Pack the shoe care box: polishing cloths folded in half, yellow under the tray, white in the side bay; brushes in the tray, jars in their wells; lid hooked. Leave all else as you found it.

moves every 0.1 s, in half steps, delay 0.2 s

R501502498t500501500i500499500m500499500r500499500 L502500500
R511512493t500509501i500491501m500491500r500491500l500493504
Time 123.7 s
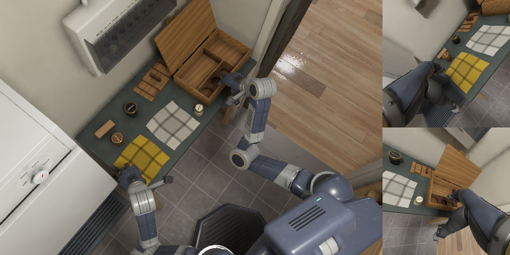C569 R544756388500600500449500586096t515488623i521606624m504606625r487607622l472604602e559771330 L459776306500600500551500414096t515512623i521394624m504394625r487393622l472396602e468791244

R523526484t500512501i500487501m500488500r500488500l500491505e495520479 L501502498
R536544471t500515501i500487501m500488500r500488500l501491504e490532459
R546560460t500513500i500488500m500488500r500488500l501490504e496544450
R553568456t500505500i500498500m500499500r500494500l500495502e504552448
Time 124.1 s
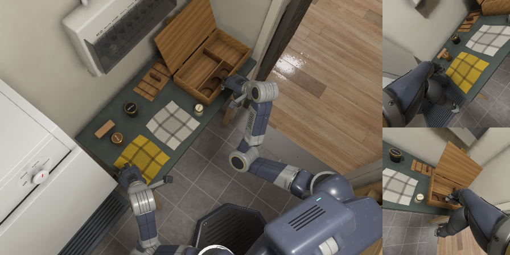C569 R547760386500600500449500586081t515499624i521594625m504596625r487596622l472597606e559773328 L459776306500600500551500414096t515512623i521394624m504394625r487393622l472396602e468791244

R557568453t501519499i500490500m500494500r500494500l500494501e508554449
R556568450t500503500i500499500m500499500e515554449
R554568450t501516498i500491499m500494499e518552446 L502500500
R554566450t499493500i500502500m500497500l499503499e528554446
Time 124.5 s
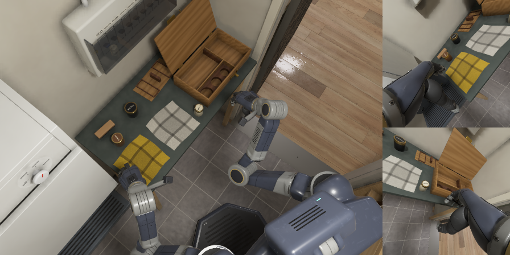C569 R559774376500600500449499586055t515515624i521583626m504588625r488586622l473587610e559784317 L459776306500600500551500414096t515512623i521394624m504394625r487393622l472396602e468791244

R553566448i500502500l499504499e541560447
R553568446e552562444
R553568446e563564438
R553566446
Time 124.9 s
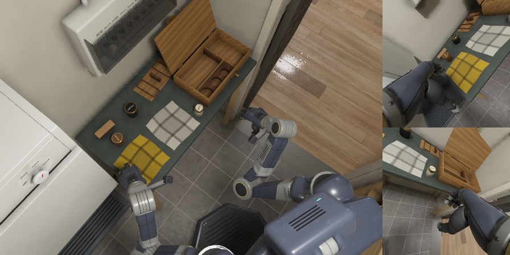C569 R571790363500600500449500586059t515510624i521584626m504584625r488585622l473586610e568800301 L459776306500600500551500414096t515512623i521394624m504394625r487393622l472396602e468791244

R555566446
R547552454
R530532470
R518522479e574518472
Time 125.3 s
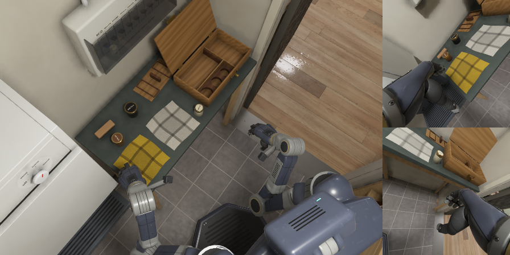C569 R582803352500600500449500586060t514509624i521584626m504584625r488585622l473586610e590813286 L459776306500600500551500414096t515512623i521394624m504394625r487393622l472396602e468791244

R516516488502500500500e591516486
R517510494504500501500e641514503
R519518485500500500500e664500500
R517524477496500501500e645484486
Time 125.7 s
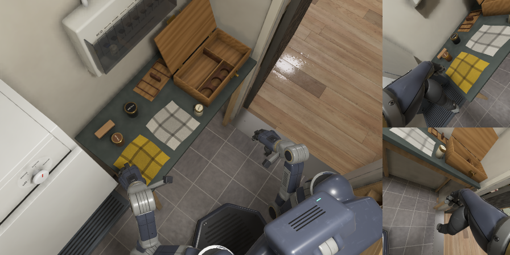C569 R586806350500600502449498586060t514509624i521584626m504584625r488585622l473586610e613817283 L459776306500600500551500414096t515512623i521394624m504394625r487393622l472396602e468791244

R522532470e633466462
R528536462500500500500e630448434
R537544456e613432405
R541550449e583412375
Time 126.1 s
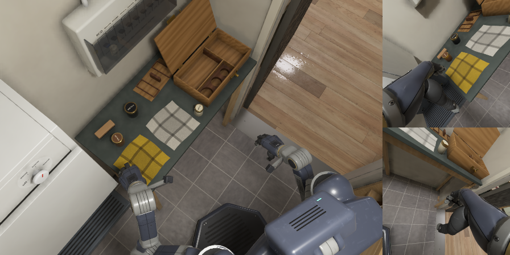C569 R590813344501600501449500586060t514509624i521584626m504584625r488585622l473586610e643810275 L459776306500600500551500414096t515512623i521394624m504394625r487393622l472396602e468791244

R545556440e558390355
R548558433e544368360
R548558433e532358383
R544552442e510378413
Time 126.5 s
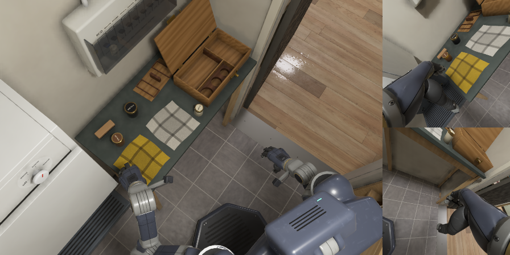C569 R600824331501600501449500586060t514509624i521584626m504584625r488585622l473586610e658787246 L459776306500600500551500414096t515512623i521394624m504394625r487393622l472396602e468791244

R537544450499500502500e476414428
R533536457e419456421
R527530465500500500500e381486424
R519524475e391500448
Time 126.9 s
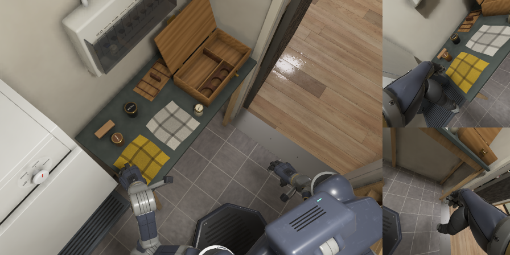C569 R608833320500600500449500586060t514509624i521584626m504584625r488585622l473586610e651767228 L459776306500600500551500414096t515512623i521394624m504394625r487393622l472396602e468791244

R509514487e439502478
Re482502494
hold
hold
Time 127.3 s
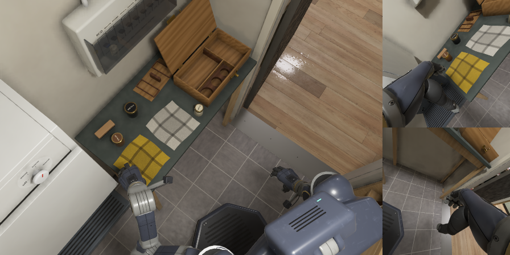C569 R610836316500600500449500586060t514509624i521584626m504584625r488585622l473586610e636767221 L459776306500600500551500414096t515512623i521394624m504394625r487393622l472396602e468791244

hold
hold
R502502500
hold
R502504500
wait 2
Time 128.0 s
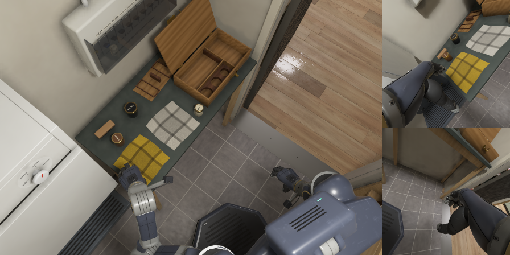C569 R610836316500600500449500586060t514509624i521584626m504584625r488585622l473586610e636767221 L459776306500600500551500414096t515512623i521394624m504394625r487393622l472396602e468791244

hold
R500496500 L500496500
R500482500e500482498 L500482500e498482500
R502466500e500464498 L502466500e500464500
R502454500e500452498 L502454500e499454502
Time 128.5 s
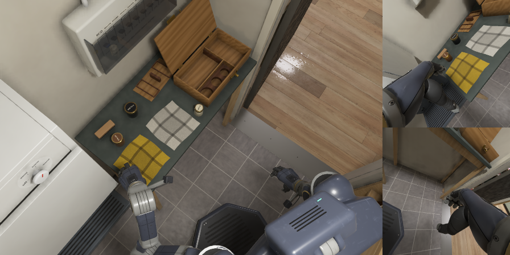C569 R610836316500600500449500586060t514509624i521584626m504584625r488585622l473586610e636767221 L459775306500600500551500414096t515512623i521394624m504394625r487393622l472396602e468790244

R500448500e500452498 L502448500e495450505
R500452500e500454498 L500452500e497452503
R500458500e500454500 L500456500e498456500
R501462498e500456500 L501460498e500458498
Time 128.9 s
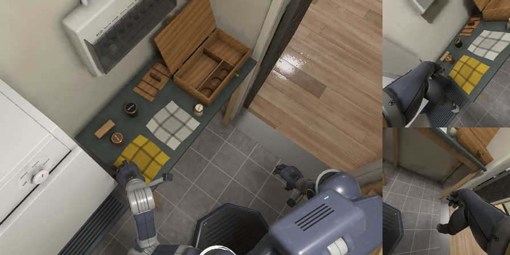C569 R610824316500600500449500586060t514509624i521584626m504584625r488585622l473586610e636758221 L459764306500600500551500414096t515512623i521394624m504394625r487393622l472396602e467781245

R502468500e500460500 L501468498e503464495
R502484500e500472502 L502482500e509478494
Le505492497
R500502500
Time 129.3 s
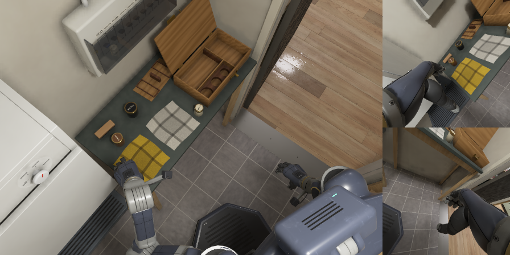C569 R610816316500600500449500586060t514509624i521584626m504584625r488585622l473586610e636747221 L459756306500600500551500414096t515512623i521394624m504394625r487393622l472396602e468771244

hold
hold
hold
B502498501
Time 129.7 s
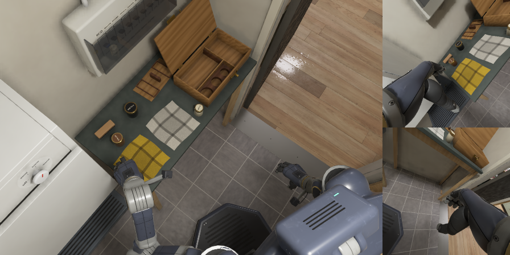C569 R610817316500600500449500586060t514509624i521584626m504584625r488585622l473586610e636747221 L459756306500600500551500414096t515512623i521394624m504394625r487393622l472396602e468771244

B506493505
B512486510
B519478514
B525471518
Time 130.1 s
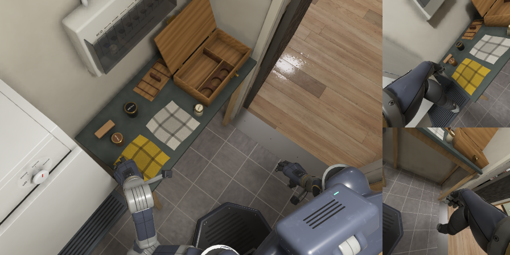C569 R610816320500600500447500585060t514509624i521584626m504584625r488585622l473586610e638747226 L459756307500600500553500415096t515512623i521394624m504394625r487393622l472396602e469771246

B530466522
B534461526
B538457529
B541453531
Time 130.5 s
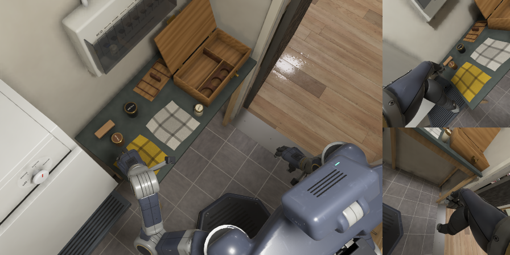C569 R611816340500600500442500581060t514509624i521584626m504584625r488585622l473586610e645747248 L461756318500600500558500419096t515512623i521394624m504394625r487393622l472396602e475771258

B544451533
B545449534
B546449534
B545449534
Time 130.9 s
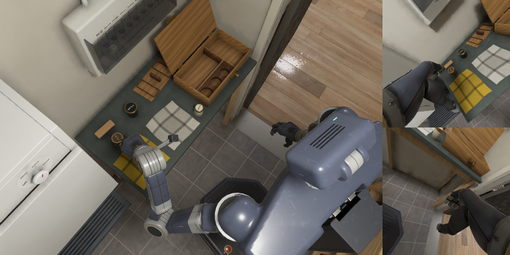C569 R610816366500600500435500576060t514509624i521584626m504584625r488585622l473586610e650747273 L462756331500600500565500424096t515512623i521394624m504394625r487393622l472396602e481771270

B544451533
B542453532
B539456529
B534461526
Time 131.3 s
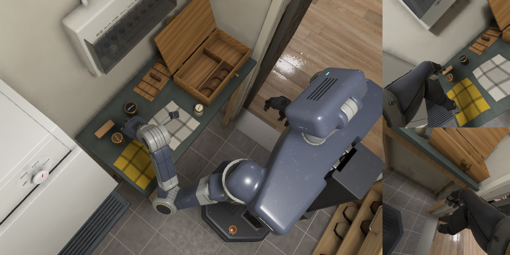C569 R605817401500600500427500568060t514509624i521584626m504584625r488585622l473586610e656747316 L462756349500600500573500432096t515512623i521394624m504394625r487393622l472396602e488771292

B530466523
B525471519
B519478515
B513485510
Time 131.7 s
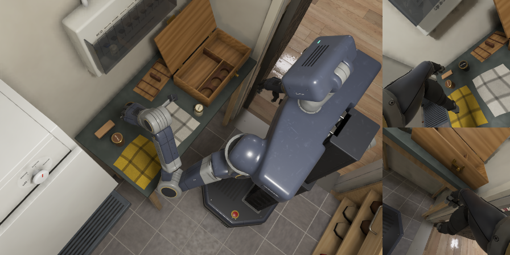C569 R600817420500600500423500563060t514509624i521584626m504584625r488585622l473586610e656747336 L461756359500600500577500437096t515512623i521394624m504394625r487393622l472396602e490771303

B507492505
L501502494
hold
hold
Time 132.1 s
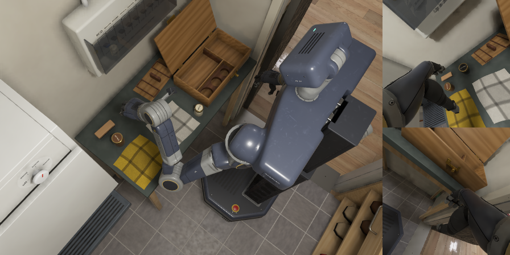C569 R598817428500600500421500561060t514509624i521584626m504584625r488585622l473586610e656747348 L460756363500600500579500439096t515512623i521394624m504394625r487393622l472396602e491771309

hold
hold
hold
hold
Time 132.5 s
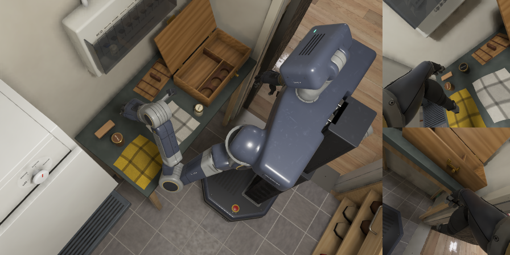C569 R598816427500600500421500561060t514509624i521584626m504584625r488585622l473586610e656747348 L460756363500600500579500439096t515512623i521394624m504394625r487393622l472396602e491771309

L499516486t500496501i500504501m500504500r500504500l500503502e511506479
L495532470t500489501i500512501m500512500r500512500l500509505e526514455
L492548457t500489501i500513501m500512500r500512500e543522438
L492560449t500488500i500511500m500512500r500512500l501509504e557534445
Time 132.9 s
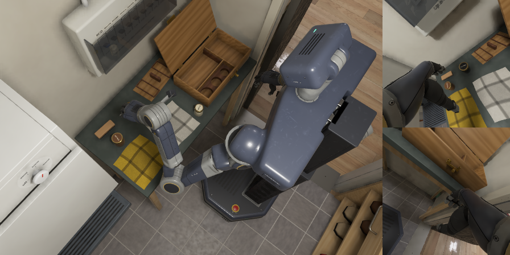C569 R598816427500600500421500561060t514509624i521584626m504584625r488585622l473586610e656747348 L460758361500600500579500439096t515509624i521398625m504396625r488396622l472398603e492771307

L492566449t500488500i500511500m500512500r500512500l501510503e568544465
L493570452500500498500t500488500i500511500m500512500r500512500l500511502e572546485
L492572457t500488500i500511500m500512500r500512500l500512501e575544494
L493574461t500495500i500501500m500501500r500505500l500505500
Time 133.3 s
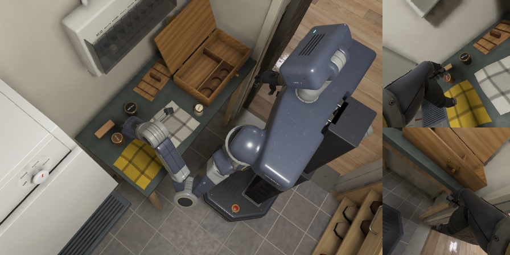C569 R598816427500600500421500562060t514509624i521584626m504584625r488585622l473586610e656747348 L457773349501600500579499439060t515491624i521416626m504416625r488415622l473414609e508781295

L495578464498500500500t501481497i500508499m500504499r500504500l500504500
L496580468t500497500i500503500m500503500
L496582474t501489498i500509499m500507499
L497582478t499506501i500499500m500502500
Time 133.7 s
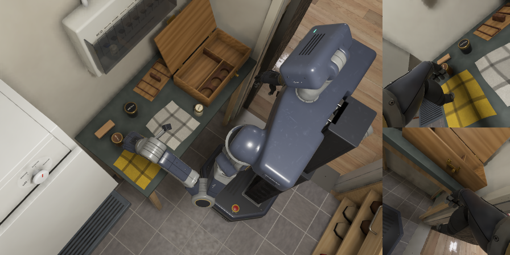C569 R598816427500600500421500561060t514509624i521584626m504584625r488585622l473586610e656747348 L456789341501600499579499439038t516476623i521425625m504422625r488422622l472421609e524790298

L500580484
L502572489
L501556494
L499540494
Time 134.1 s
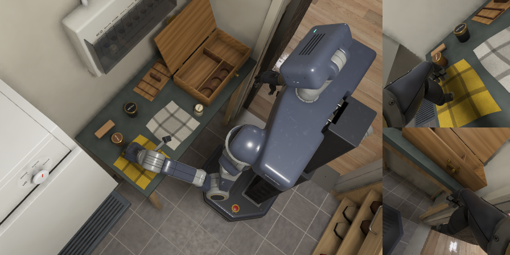C569 R598816427500600500421500561060t514509624i521584626m504584625r488585622l473586610e656747348 L455804338501600499579499439042t515481624i521424625m504424625r488423622l472421609e535794303

L500522498
hold
hold
hold
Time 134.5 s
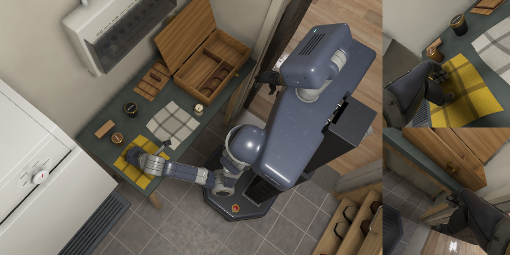C569 R598816427500600500421500561060t514509624i521584626m504584625r488585622l473586610e656747348 L455811337501600499579499439043t515482624i521424625m504424625r488423622l472421609e540795308

L500504500
L500508500
L500512500
L500512500
L500512500
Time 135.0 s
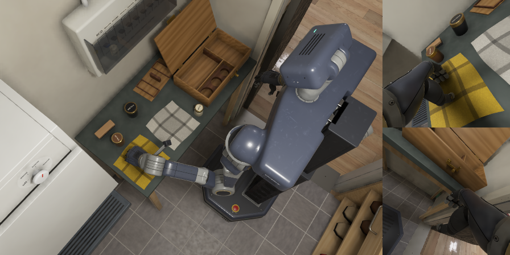C569 R598816427500600500421500561060t514509624i521584626m504584625r488585622l473586610e656747348 L455813337501600499579499439043t515482624i521424625m504424625r488423622l472421609e541796308

L500514500500500500500
Lm500499501
hold
Li500499501m500498501
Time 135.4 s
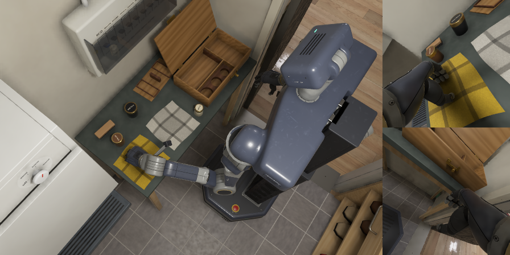C569 R598816427500600500421500561060t514509624i521584626m504584625r488585622l473586610e656747348 L455813337500600500579500439043t515482624i521425625m504425625r488423622l472421609e542796309

hold
Lt500496500i500503501m500503501r500504500l500503500
L500510500t500495500i500505500m500504500r500505500l500504500
L502508500i500506500m500505500r500505500l500504500
L501508498t500495500i500506500m500506500r500505500l500504500
Li500502500m500505500r500505500l500504500
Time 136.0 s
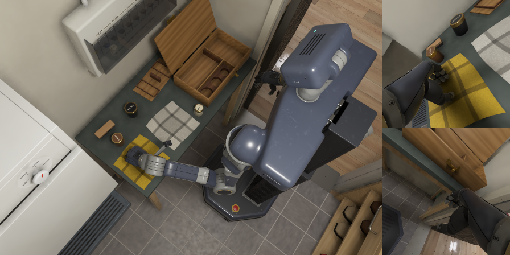C569 R598817427500600500421500562060t514509624i521584626m504584625r488585622l473586610e656747348 L455813337500600500579500439037t515479624i521426626m504428625r488428622l472425609e542796309

Lt500496500m500505500r500505500l500505500
Lt500496500m500505500r500505500l500505500
Lt500496500m500505500r500505500l500505500
Lt500495500m500505500r500505500l500506500
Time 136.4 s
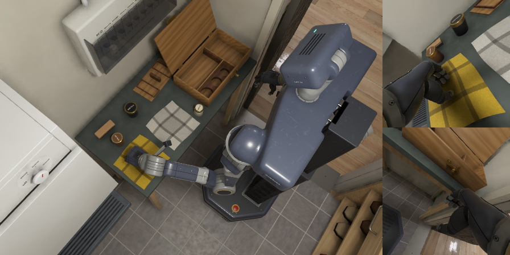C569 R598816427500600500421500562060t514509624i521584626m504584625r488585622l473586610e656747348 L455813337500600500579500439029t515474624i521426626m504435626r488434622l472431609e541796309

Lt500495500m500506500r500505500l500506500
Lt500495500m500506500r500505500l500506500
Lt500495500m500506500r500505500l501506500
Lt500495500m500506500r500505500l501506500
